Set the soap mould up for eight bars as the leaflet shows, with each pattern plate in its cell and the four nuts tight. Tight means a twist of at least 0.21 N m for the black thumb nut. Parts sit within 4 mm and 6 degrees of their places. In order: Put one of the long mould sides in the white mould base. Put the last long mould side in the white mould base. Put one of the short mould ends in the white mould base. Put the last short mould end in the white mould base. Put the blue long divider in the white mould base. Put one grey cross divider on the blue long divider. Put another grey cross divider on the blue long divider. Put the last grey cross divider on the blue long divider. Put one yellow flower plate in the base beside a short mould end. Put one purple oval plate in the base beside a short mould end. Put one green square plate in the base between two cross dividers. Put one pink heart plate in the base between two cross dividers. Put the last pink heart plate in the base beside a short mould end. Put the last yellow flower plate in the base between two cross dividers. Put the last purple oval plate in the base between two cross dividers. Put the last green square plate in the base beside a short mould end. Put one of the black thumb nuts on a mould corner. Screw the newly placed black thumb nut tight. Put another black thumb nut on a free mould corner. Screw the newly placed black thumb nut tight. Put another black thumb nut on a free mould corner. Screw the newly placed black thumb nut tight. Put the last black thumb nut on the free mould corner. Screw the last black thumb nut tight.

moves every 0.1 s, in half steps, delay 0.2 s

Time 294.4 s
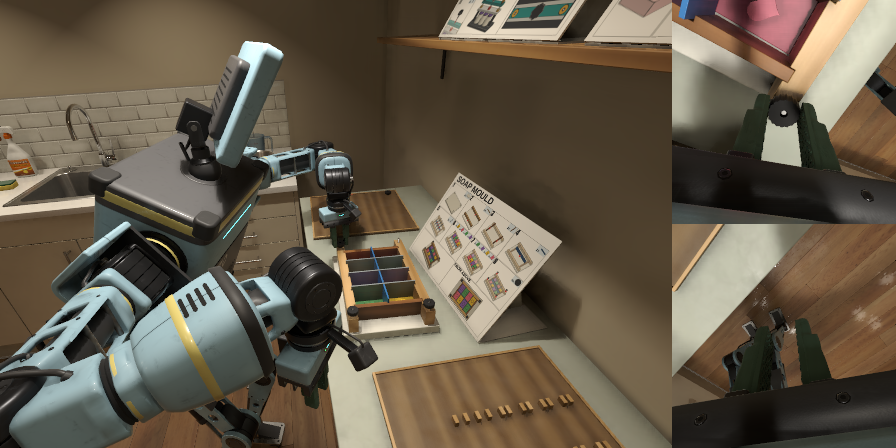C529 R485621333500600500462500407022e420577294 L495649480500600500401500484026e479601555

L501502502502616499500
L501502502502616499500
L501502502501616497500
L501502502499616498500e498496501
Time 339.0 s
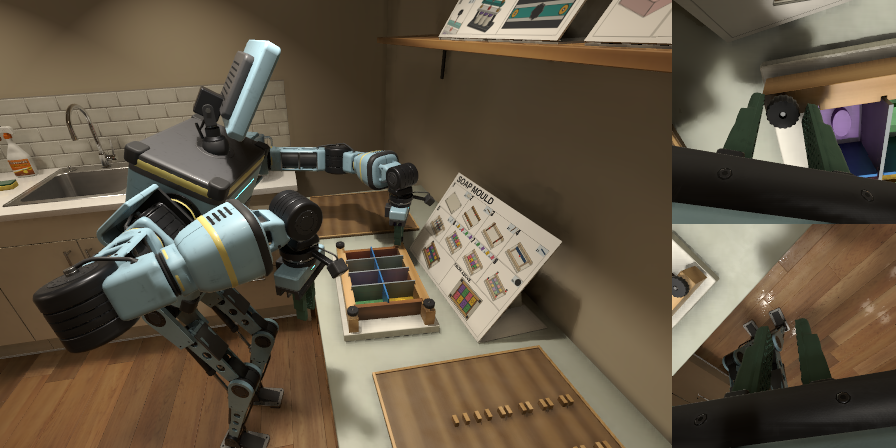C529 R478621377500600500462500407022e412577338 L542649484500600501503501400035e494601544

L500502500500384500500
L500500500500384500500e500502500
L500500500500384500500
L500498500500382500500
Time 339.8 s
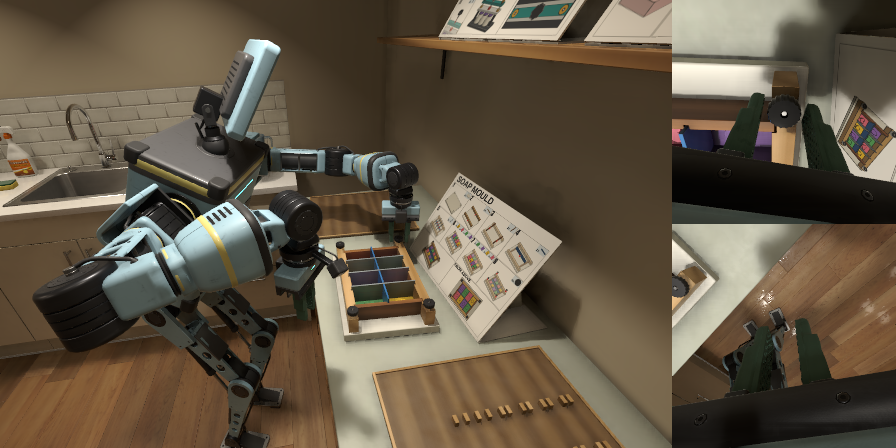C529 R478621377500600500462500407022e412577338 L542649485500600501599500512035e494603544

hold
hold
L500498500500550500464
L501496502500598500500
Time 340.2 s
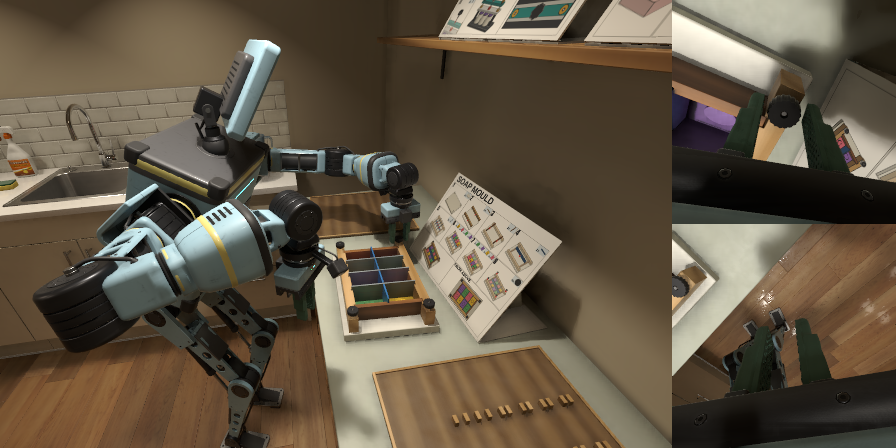C529 R478621377500600500462500407022e412577338 L542649485500600501595500531035e494604544

L498498501499616498500e501490506
L501498502499618498500
L500498500500616500500
L500498500500616500500
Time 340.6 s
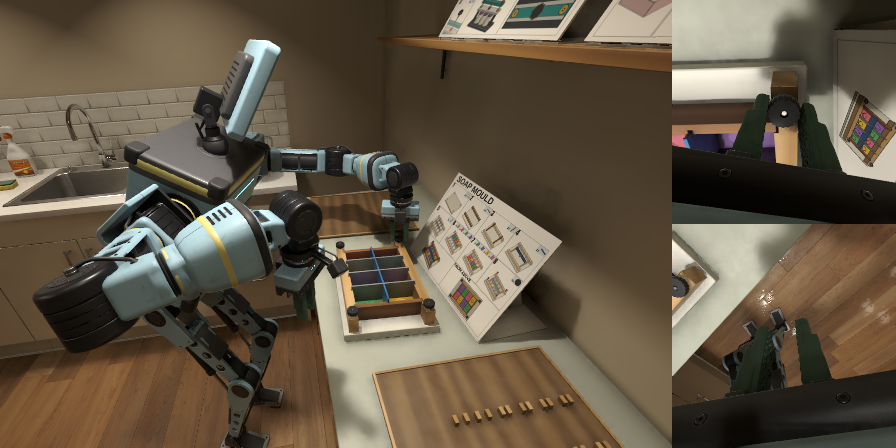C529 R478621377500600500462500407022e412577338 L542649485500600501588500452027e494602545

L500498500500616500500e499490503
L500498500500618500500
L500498500500618500500
L500498500500618500500
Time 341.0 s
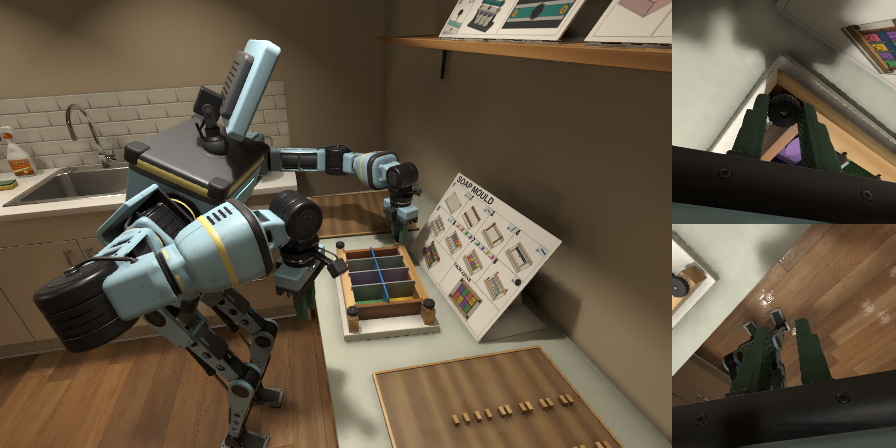C529 R478621377500600500462500407022e412577338 L542649485500600501530501404027e494601545

L500498500500616500500e499488503
L500498500500616500500
L500498500500618500500
L500498500500618500500
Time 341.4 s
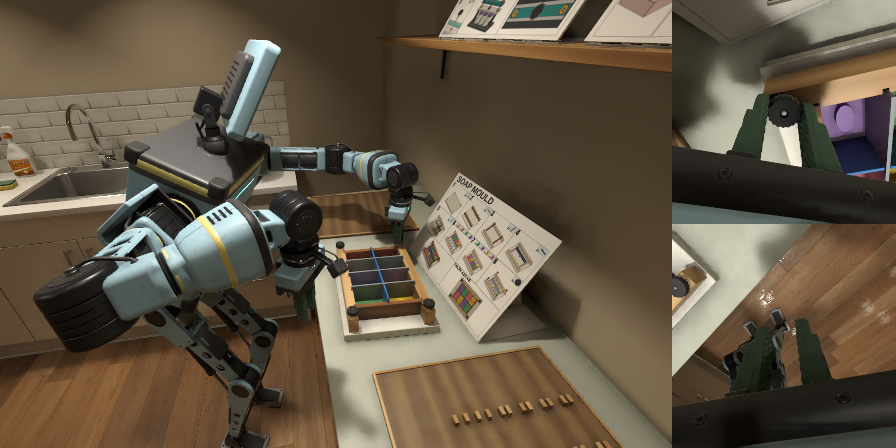C529 R478621377500600500462500407022e412577338 L542649485500600501436501423027e494600545

L500498500500618500500
L500498500500618500500e500492500
L500498500500616500500
L499498498500616500500
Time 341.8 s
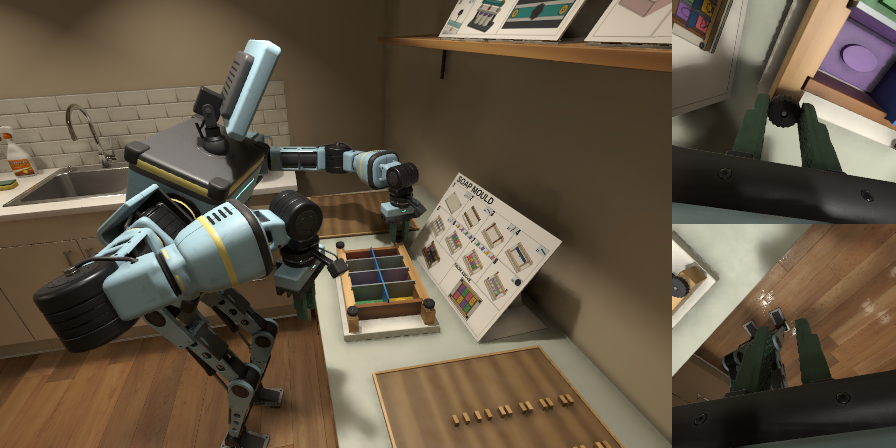C529 R478621377500600500462500407022e412577338 L542649485500600501400500492027e494600545

L499498498500618500500
L499498498500618500500e499492503
L497498499500616500500
L498498501500616500500
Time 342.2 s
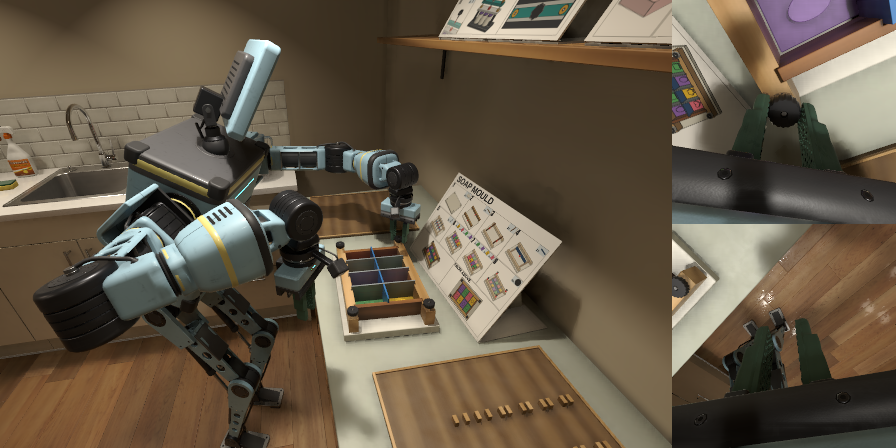C529 R478621377500600500462500407022e412577338 L542649485500600502431499572027e494599545

L498498501500618500500
L497498499500618500500e502492499
L497498499501616502500
L498498501500608500500
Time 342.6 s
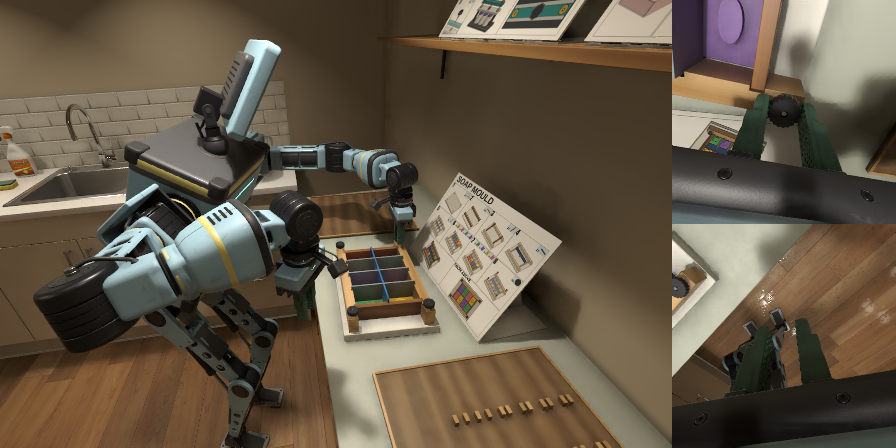C529 R478621377500600500462500407022e412577338 L542649485501600501512499599027e495598545

L498498501500568500500
L498498501501524502500
hold
hold
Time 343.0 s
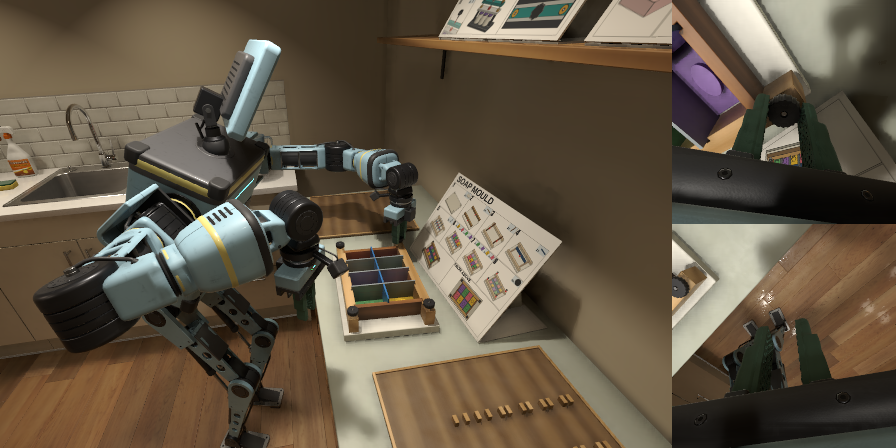C529 R478621377500600500462500407022e412577338 L542649485501600501568499573027e495598545

L498496501500450500515
L497494502500402500509e501496502
L498494501500384500500
L500498500500382500500
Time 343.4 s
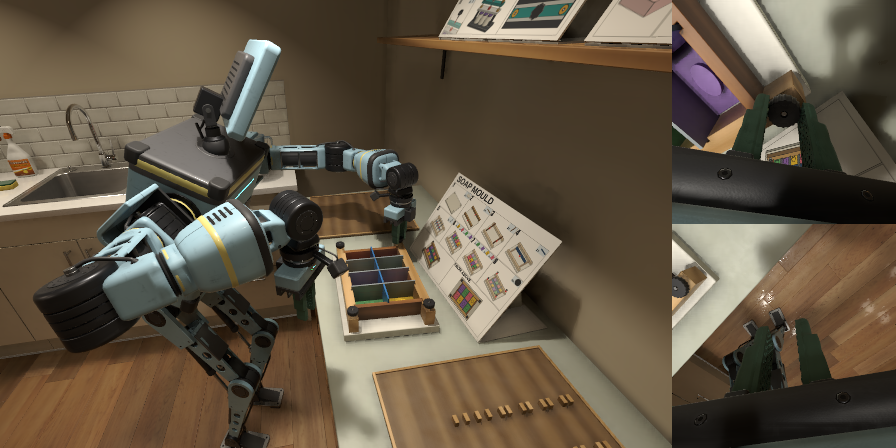C529 R478621377500600500462500407022e412577338 L542648485501600501538499592036e495598545

L500502500499382503500e501500497
L500502500498382501500
L500500500500384500500
L500500500500384500500
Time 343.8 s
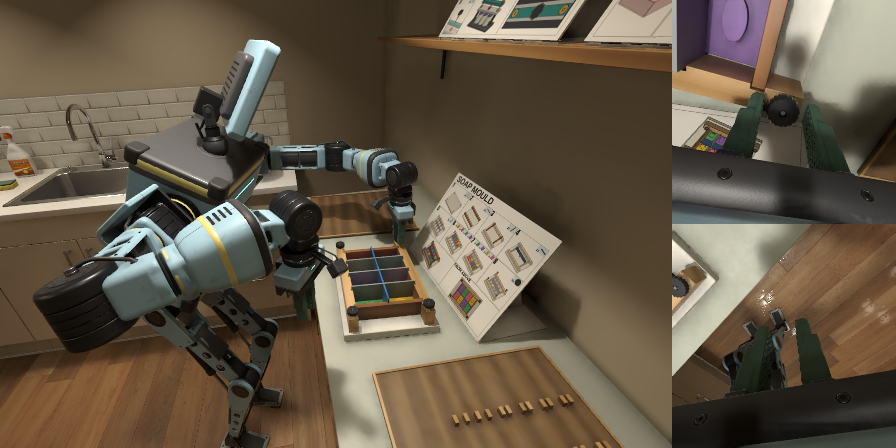C529 R478621377500600500462500407022e412577338 L542648485500600501462499593036e495598545

L500498500500382500500e500500500
L500500500501384502500
L500500500501384502500
L500502500500384500500e500500500
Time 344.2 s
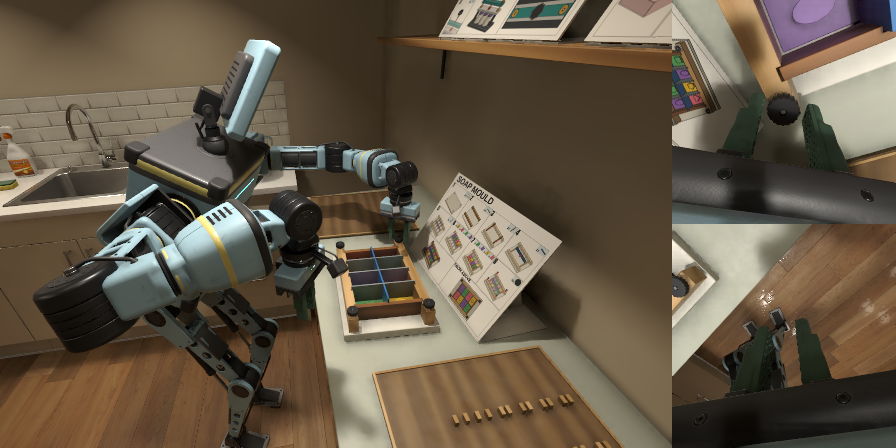C529 R478621377500600500462500407022e412577338 L542648485501600501404500529036e494599545

L500500500500382500500
L500498500500382500500
L500502500500384500500e500502500
L500500500500384500500
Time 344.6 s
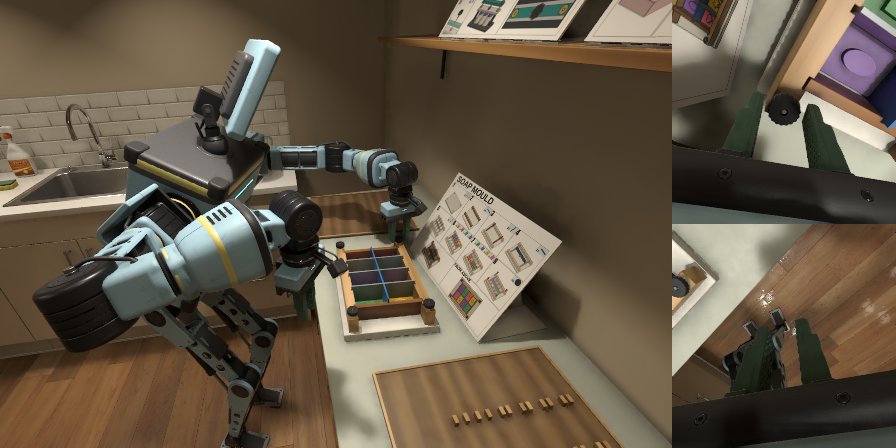C529 R478621377500600500462500407022e412577338 L542648485500600501417501444036e494600545

L500498500500382500500
L500500500500382500500e500504500
L500500500500384500500
L501500502500384500500
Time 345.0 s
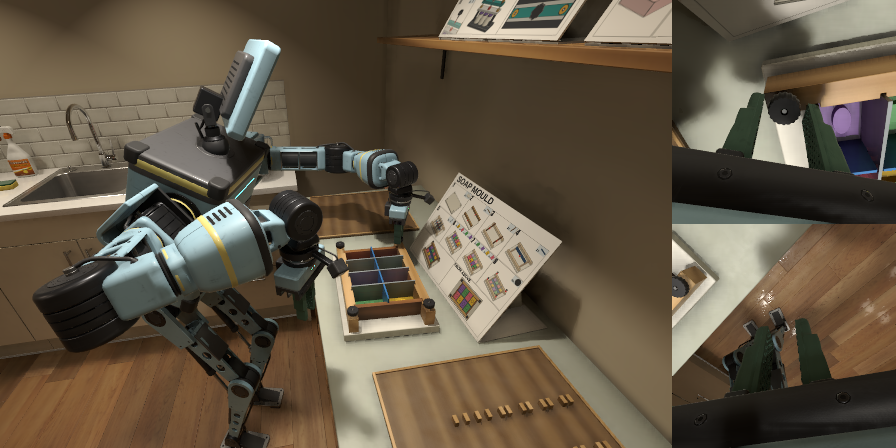C529 R478621377500600500462500407022e412577338 L542648485500600501492501400036e494601545

L500500500500384500500e498502501
L500500500500384500500
L500500500500382500500
L500502500500382500500e498504504
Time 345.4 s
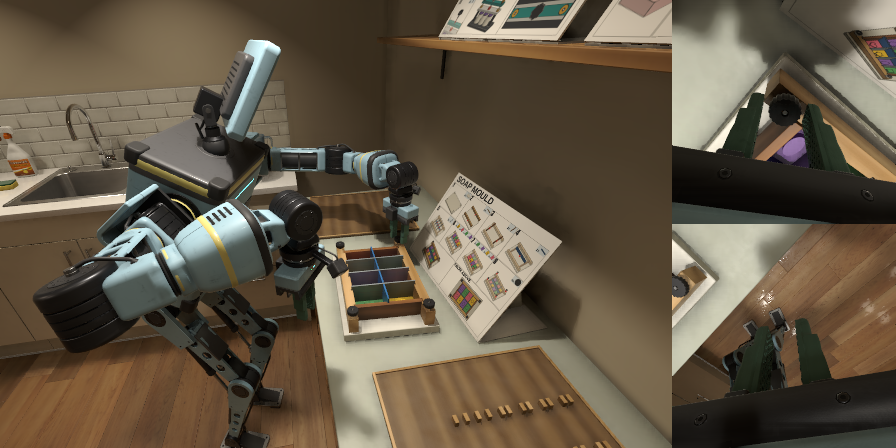C529 R478621377500600500462500407022e412577338 L542648485500600501572501430036e494601544

L500500500500384500500
L500498500500392500500
L500500500500432500500
hold
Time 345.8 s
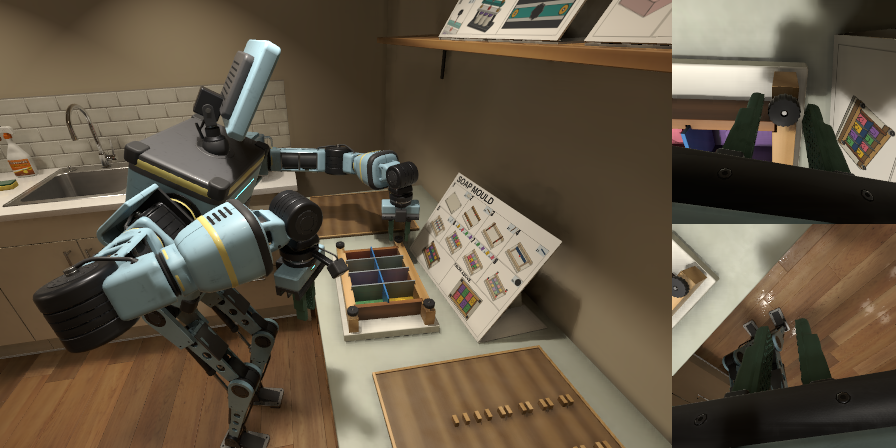C529 R478621377500600500462500407022e412577338 L542648485500600501598500521036e494603544

hold
L500500500500500500500
hold
L500500500500508500464
L500502500499550498500
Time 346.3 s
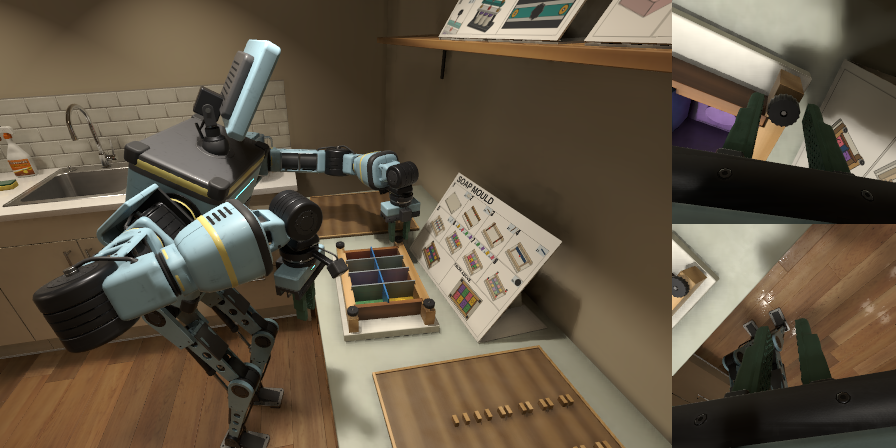C529 R478621377500600500462500407022e412577338 L542648485500600501595500531036e494603544

L499504498499594498500e500492504
L499504498500614500500
L499504498500618500500
L499504498500616500500
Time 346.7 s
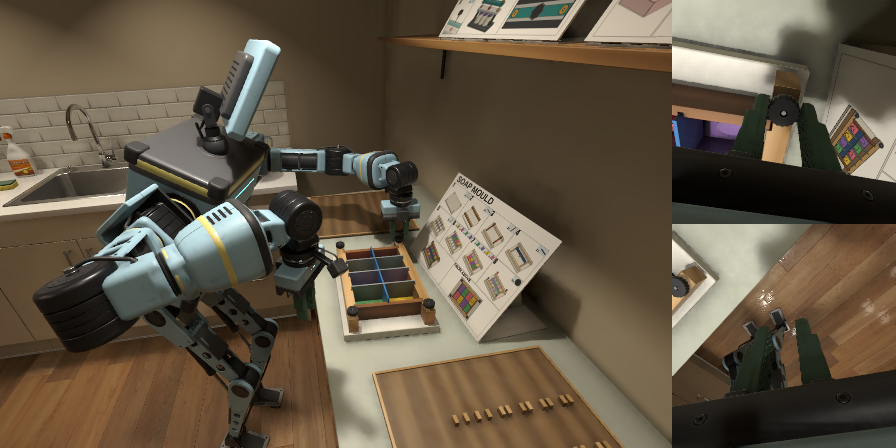C529 R478620377500600500462500407022e412577338 L542648485501600501599500484027e494602545

L497504499500618500500e501494502
L497504499500618500500
L497504499500616500500
L497504499500618500500
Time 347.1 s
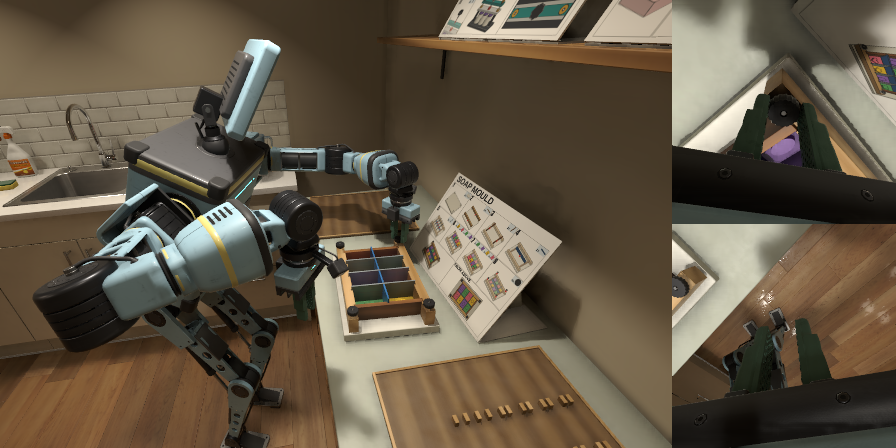C529 R478621377500600500462500407022e412577338 L542648485500600501540501408027e494601545

L497504499500618500500e502496499
L497504499501618502500
L497504502501616502500
L497504502501616502500e499494503
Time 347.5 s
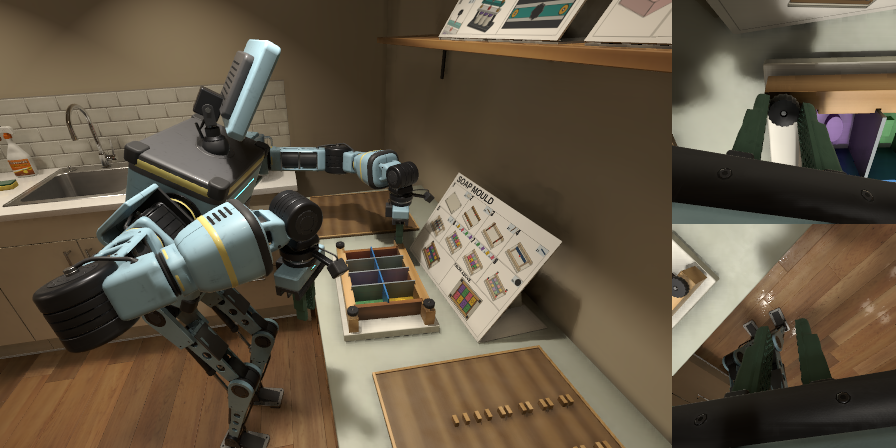C529 R478621377500600500462500407022e412577338 L542648485500600501454501411027e494600545

L497504502501616502500
L497504502500618500500
L497504502500618500500
L498504501503618501500e499494498
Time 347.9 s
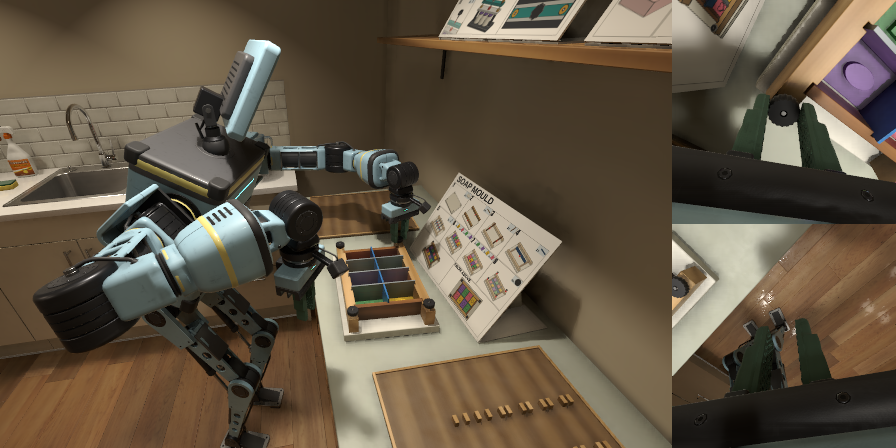C529 R478621377500600500462500407022e412577338 L542648484500600501405500469027e495600545

L499504503502616499500
L499504503500616500500
L499502503500618500500
L499502503500618500500e501494502
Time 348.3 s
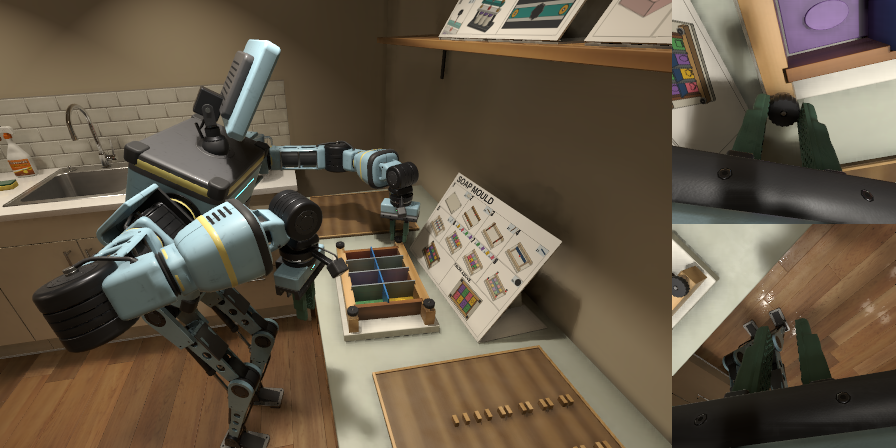C529 R478621377500600500462500407022e412577338 L542648485500600501416500555027e494599545

L501502502500616500500
L501502502500616500500
L500502500500616500500
L500502500500616500500e499494503
